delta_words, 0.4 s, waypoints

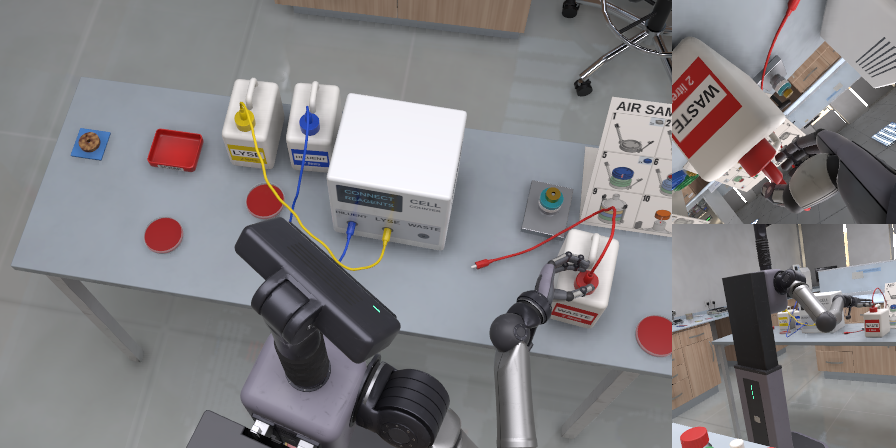R 377 1506 575, 98 15 15, -17 11 98, 28, tips 12 19 104, 18 60 105, 3 59 105, -10 58 102. Base. Camera 2538, -5 91 42, 100 6 0

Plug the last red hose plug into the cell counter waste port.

R left 6 down 1 near 1 open 2t500499500i500501500m500501501r500503500 B500500500
